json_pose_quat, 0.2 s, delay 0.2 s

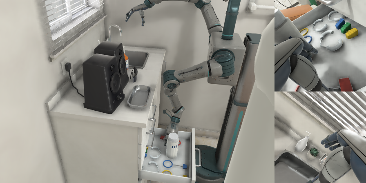R 632 -154 728, 20 8 -98, 98 4 20, 93, tips 15 -10 122, 21 103 119, 4 105 123, -13 105 119, -28 102 98. L 338 191 39, 24 1 -97, 0 -100 -1, 65, tips 15 10 122, 16 -104 118, 6 -37 87, -9 -31 79, -19 -32 71. Camera 290 1390 1161, 17 -83 -53, -98 -21 0
{"right": {"position": [0.632, -0.154, 0.728], "rotation": [0.044, 0.686, 0.719, 0.098], "gripper": 0.093, "thumb": [0.015, -0.010, 0.122], "index": [0.021, 0.103, 0.119], "middle": [0.004, 0.105, 0.123], "ring": [-0.013, 0.105, 0.119], "little": [-0.028, 0.102, 0.098]}, "left": {"position": [0.338, 0.191, 0.039], "rotation": [0.004, -0.993, -0.002, -0.121], "gripper": 0.065, "thumb": [0.015, 0.010, 0.122], "index": [0.016, -0.104, 0.118], "middle": [0.006, -0.037, 0.087], "ring": [-0.009, -0.031, 0.079], "little": [-0.019, -0.032, 0.071]}}

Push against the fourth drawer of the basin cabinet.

{"left": {"position": [0.338, 0.190, 0.015], "rotation": [0.000, -0.993, -0.002, -0.122], "index": [0.016, -0.103, 0.118], "middle": [0.006, -0.036, 0.087], "ring": [-0.009, -0.031, 0.078], "little": [-0.018, -0.032, 0.071]}}
